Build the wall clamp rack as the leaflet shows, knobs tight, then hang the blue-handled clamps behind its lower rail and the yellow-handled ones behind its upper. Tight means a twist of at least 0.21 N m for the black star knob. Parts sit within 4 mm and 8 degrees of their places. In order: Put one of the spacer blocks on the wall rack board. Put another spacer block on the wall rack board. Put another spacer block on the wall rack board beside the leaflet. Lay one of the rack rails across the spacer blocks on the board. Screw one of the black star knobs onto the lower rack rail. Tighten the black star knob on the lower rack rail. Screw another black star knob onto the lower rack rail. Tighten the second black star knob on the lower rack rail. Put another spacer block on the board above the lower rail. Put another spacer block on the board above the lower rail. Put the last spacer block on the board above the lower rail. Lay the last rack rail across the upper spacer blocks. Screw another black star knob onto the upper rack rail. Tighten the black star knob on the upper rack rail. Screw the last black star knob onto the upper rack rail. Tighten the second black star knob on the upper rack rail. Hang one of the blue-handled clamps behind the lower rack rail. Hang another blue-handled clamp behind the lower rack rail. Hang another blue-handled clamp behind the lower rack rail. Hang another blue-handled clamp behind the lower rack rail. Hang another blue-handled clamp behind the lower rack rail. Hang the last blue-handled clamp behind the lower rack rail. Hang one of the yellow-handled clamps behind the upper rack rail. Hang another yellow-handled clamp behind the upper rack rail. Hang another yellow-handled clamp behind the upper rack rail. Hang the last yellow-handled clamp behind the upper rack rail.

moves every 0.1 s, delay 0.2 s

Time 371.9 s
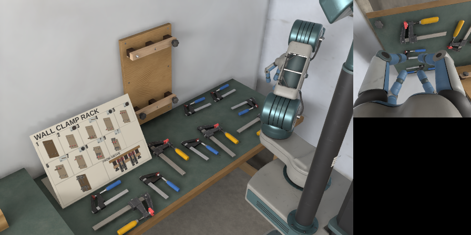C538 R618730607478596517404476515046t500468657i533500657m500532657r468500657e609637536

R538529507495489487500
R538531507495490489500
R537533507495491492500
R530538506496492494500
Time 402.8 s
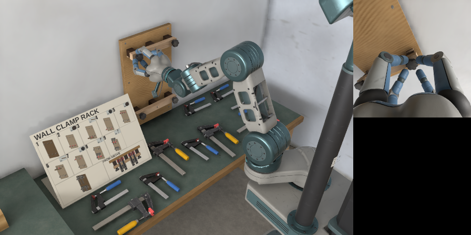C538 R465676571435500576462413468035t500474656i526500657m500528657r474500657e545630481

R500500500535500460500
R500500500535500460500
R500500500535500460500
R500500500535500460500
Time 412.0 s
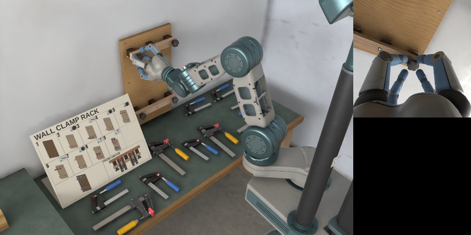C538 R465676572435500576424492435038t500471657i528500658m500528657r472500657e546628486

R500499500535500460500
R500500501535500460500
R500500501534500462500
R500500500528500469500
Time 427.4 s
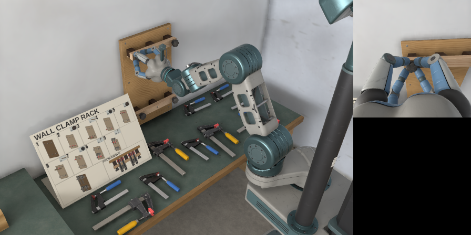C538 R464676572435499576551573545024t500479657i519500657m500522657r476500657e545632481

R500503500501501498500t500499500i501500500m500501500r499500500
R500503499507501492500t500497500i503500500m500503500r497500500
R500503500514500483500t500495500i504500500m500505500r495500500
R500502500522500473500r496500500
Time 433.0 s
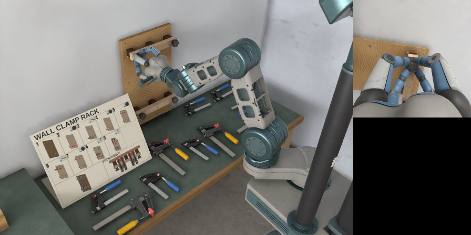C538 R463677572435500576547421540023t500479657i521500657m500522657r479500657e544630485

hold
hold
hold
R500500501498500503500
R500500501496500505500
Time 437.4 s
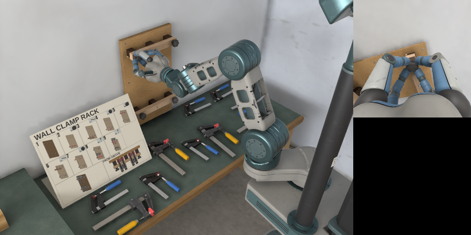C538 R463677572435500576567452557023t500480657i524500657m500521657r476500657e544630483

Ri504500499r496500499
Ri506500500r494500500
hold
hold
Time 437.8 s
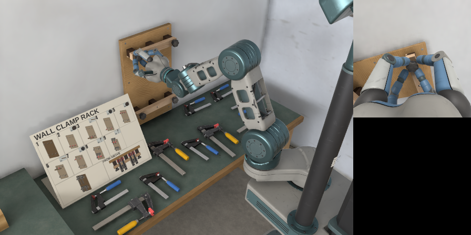C538 R463677572435500576567452557023t500480657i530500656m500521657r471500656e544630483

hold
Rt500506501i504500501m500496500r496500501
Rt500508500m500491497
R500500501
Rt500506498
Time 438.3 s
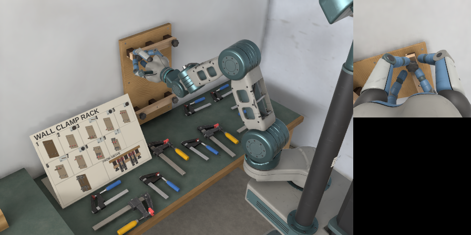C538 R463677572435500576567452557024t500480658i533500657m500523658r467500656e544630483

Rt500506499m500489496
Rm500490496
Rt500507499m500490497
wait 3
Rt500494499m500504499
hold
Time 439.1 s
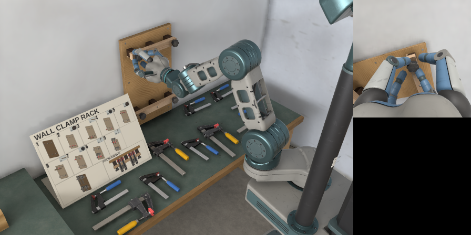C538 R463677571435500576567453557024t500481661i535500657m500524659r465500657e544630483

R500500503t500494499
Rt500494498i501500500m500505499
Rt500494498m500504499r499500500
Rt500494498m500504499r498500500
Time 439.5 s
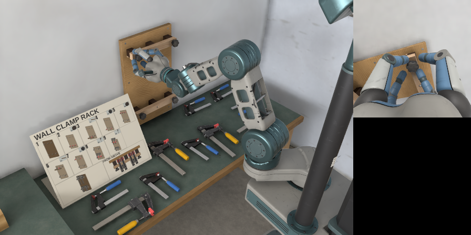C538 R463677572435500576567453557035t500474659i535500657m500528658r465500657e544630484

Rt500493499i501500500m500505499
Rt500491500m500505500
Rt500490500m500506500
Rt500489500m500507500
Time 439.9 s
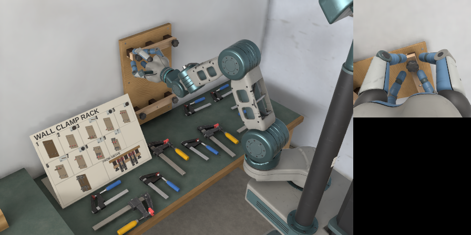C538 R463677572435500576567453557051t500464658i536500657m500534657r464500657e544630484

Rt500491500m500507500
Rt500494500m500507500
Rm500508500
R502500498
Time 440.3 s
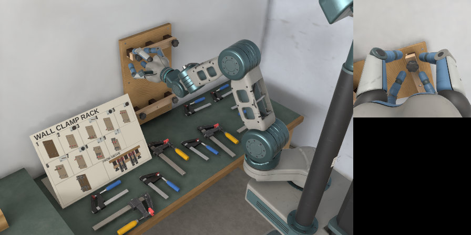C538 R463677572435500576567453557068t500454658i536500657m500541657r464500657e544630484

R504500495
R508499491
R511499488
R515499484
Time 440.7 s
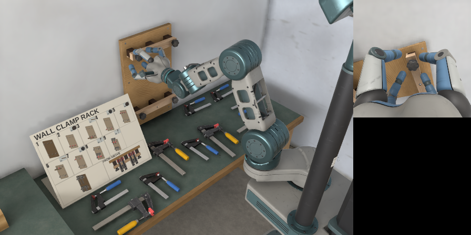C538 R466677569435500576567453557075t500453658i536500657m500547657r464500657e545629482

R517500482
R515500483
R512500486
R507500493
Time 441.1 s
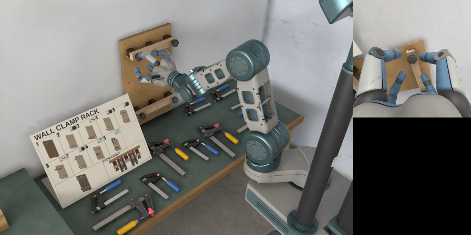C538 R471677563435500576567453557075t500453658i536500657m500547657r463500657e550627476

hold
R500500500
hold
Ri495500501r505500501
hold
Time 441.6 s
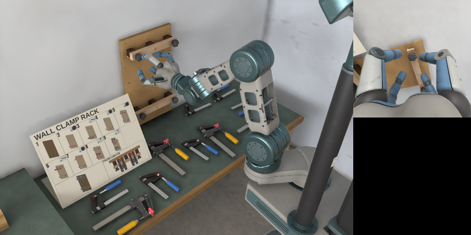C538 R473677561435500576567453557075t500453658i536500657m500547657r463500657e551626474

Ri487500496r505500501
Ri487500496r505500501
Ri488500495r505500501
Ri488500495r505500501
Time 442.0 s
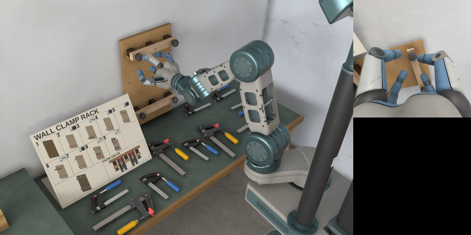C538 R473677561435500576567453557075t500453658i524500655m500547657r470500658e551626474

Ri488500494r506500500
Ri489500494r507500499
Ri489500494r508500499
Ri489500493r507500499
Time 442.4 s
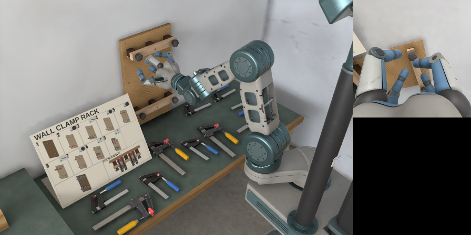C538 R473677561435500576567453557075t500453658i512500649m500547657r476500659e551626474

Ri490500493r504500499
Ri490500492
Ri490500492
R501500500i491500492
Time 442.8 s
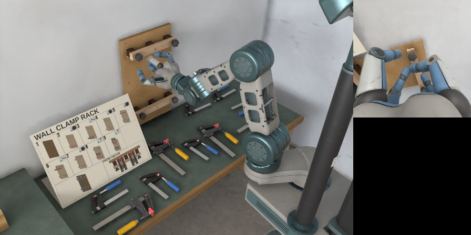C538 R473677561435500576567453557075t500453658i500500641m500547657r482500657e551626474

R506501502501499497500i491500491
R513502505502497492500i492500491
R521504509502496488500i492500491
R526506511502495484500i492500490
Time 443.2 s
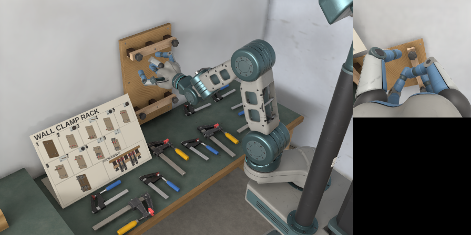C538 R477678562434504575562447558075t500453658i488500630m500547657r482500657e554625476

R528507511503494483500i493500490
R528508512503493482500i493500490
R527509514503493482500i494500490
R527509515503493482500i494500490
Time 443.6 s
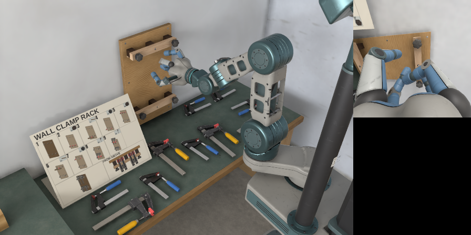C538 R487681566431516571545433559075t500453658i481500620m500547657r482500657e567622479

R527511515503493483500i496500491
R526511516503494483500i498500493
R526512517502494482500i500500495
R526512517502494482500i500500495
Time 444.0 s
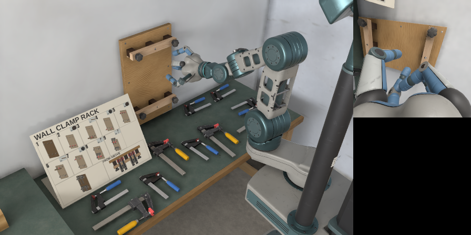C538 R499686572431530566521422558075t500453658i475500609m500547657r482500657e576622483

R526514519503494483500i500500495
R525515520503494483500i500500495
R525517521503495483500i500500495
R525518522503495483500i501500496
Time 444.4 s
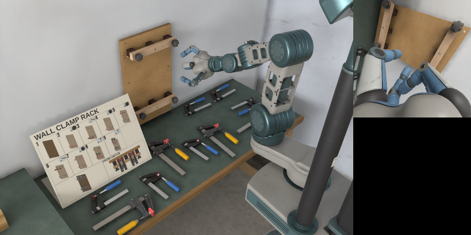C538 R511693581436547561491417555075t500453658i476500603m500547657r482500657e581622488

R525520522503494482500i501500496
R525521523503494482500
R524521524503495483500
R524522524503495483500
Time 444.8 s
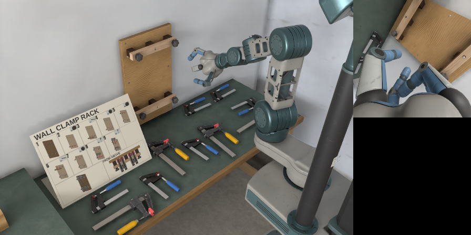C538 R522702590445560558465420550075t500453658i476500599m500547657r482500657e582622497

R524524525503495483500
R523525525503495483500
R522525525503495483500
R521524524503494482500
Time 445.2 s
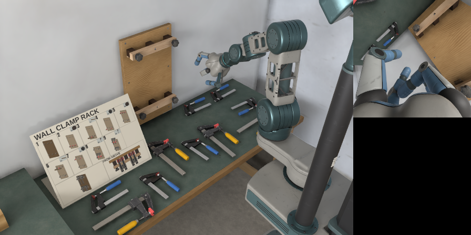C538 R532711600455569557445429544075t500453658i477500598m500547657r482500657e582623509

R520524523503495482500
R519524523503495483500
R518523524504495483500
R517523525504495483500
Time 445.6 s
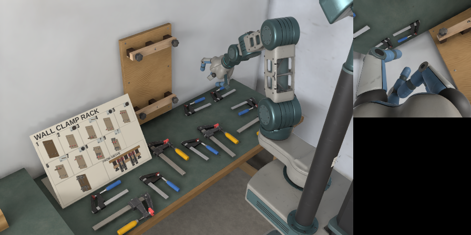C538 R541722610469577557425444535075t500453658i477500598m500547657r482500657e579626520

R515524526504495483500
R513525527504495483500
R512526528504495482500
R511526529503495482500
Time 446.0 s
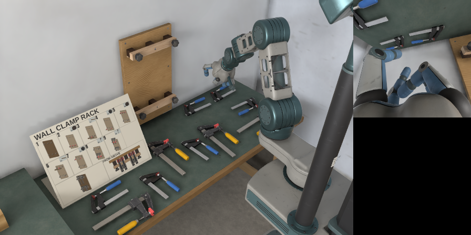C538 R549734623487580559409466525075t500453658i477500598m500547657r482500657e575633532

R509528529504495483500
R508531529504495484500
R506535529504495486500
R505537528503497489500
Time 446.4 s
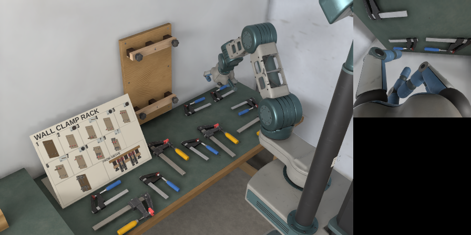C538 R553745634500579561402487517075t500453658i477500598m500547657r482500657e568644544

R504533523502498492500
R503524516502499495500
R501512508
hold
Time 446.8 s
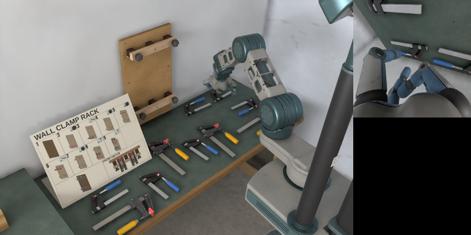C538 R555759644508577563401499513075t500453658i477500598m500547657r482500657e565658553

hold
R500500500500500500500
R500500500
hold
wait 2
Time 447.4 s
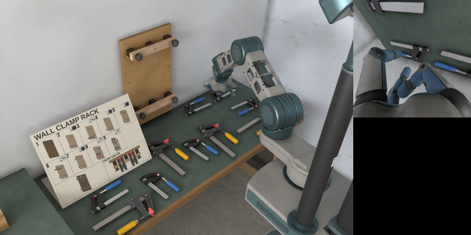C538 R555760644508577563401500513075t500453658i477500598m500547657r482500657e564659554

Rr512500494
hold
Rr512500494
Rr511500493
Rr511500493
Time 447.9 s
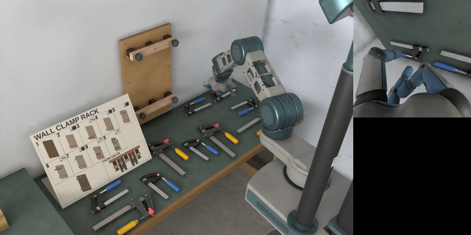C538 R555760644508577563401499513075t500453658i477500598m500547657r493500652e564659554

Rr511500492
Rr510500492
Rr510500491
Rr508500492
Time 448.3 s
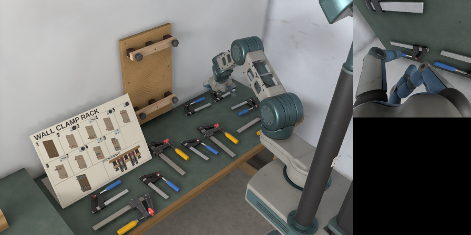C538 R555760644508577563401499513075t500453658i477500598m500547657r505500644e564659554

Rr507500493
Rr505500494
Rr504500494
R500501500r504500495
R500505502
